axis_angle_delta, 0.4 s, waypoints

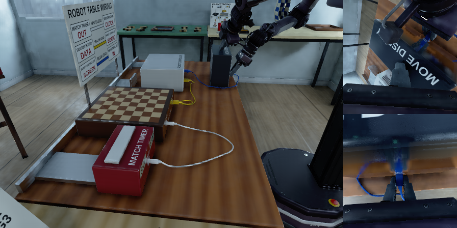R 476 -115 819, 50 0 -87, 1 -100 1, 14. L 542 -90 957, 26 -55 -79, -33 72 -61, 0. Base. Camera 630 1036 1216, 12 -86 -50, -99 -14 -1

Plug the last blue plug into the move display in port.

right position: 0.3 -0.1 -0.3; rotation: 0.37 -0.89 -0.27 0.5; gripper: 0.0
left position: -0.1 0.3 -1.8; rotation: 0.80 0.60 0.00 1.9
base: 0.0 0.0 0.0
